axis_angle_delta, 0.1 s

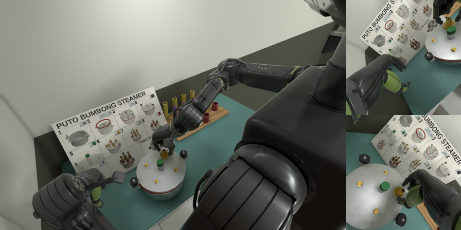R 390 109 939, 0 0 -100, 94 33 0, 21, tips 15 22 124, 15 72 125, 6 44 74, -10 40 64, -22 39 58. L 369 369 972, 0 0 -100, -93 36 0, 41, tips 15 -19 124, 23 -75 125, 6 -75 125, -10 -40 66, -22 -39 60. Base. Camera 11 356 1470, 61 -49 -62, -66 -75 -6

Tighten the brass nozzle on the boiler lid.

right position: 0.0 0.0 0.0; gripper: 2.1; thumb: 0.0 0.0 0.0; index: 0.0 0.0 0.0; middle: 0.0 0.0 0.0; ring: 0.0 0.0 0.1; little: 0.1 0.0 0.1
left rotation: 0.99 -0.11 0.02 0.1; gripper: 4.1; thumb: 0.0 0.0 0.0; index: 0.0 0.1 0.0; middle: 0.0 0.0 0.0; ring: 0.0 0.0 0.0; little: 0.0 0.0 0.0
base: 0.0 0.0 0.0
